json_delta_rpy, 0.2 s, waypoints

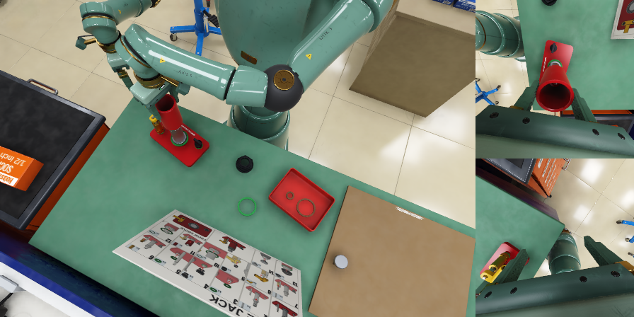R 390 -311 132, 0 0 -100, -60 -80 0, 110. L 447 -68 225, 0 0 -100, 100 -5 0, 60. Base. Camera 660 321 853, -30 -21 -93, -58 81 1

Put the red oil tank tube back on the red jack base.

{"right": {"position": {"x": -0.1, "y": 0.1, "z": 0.1}}, "left": {"position": {"x": 0.7, "y": -1.5, "z": -0.8}, "rotation": {"roll": -0.1, "pitch": 0.0, "yaw": 0.0}, "grip": 0.49}}
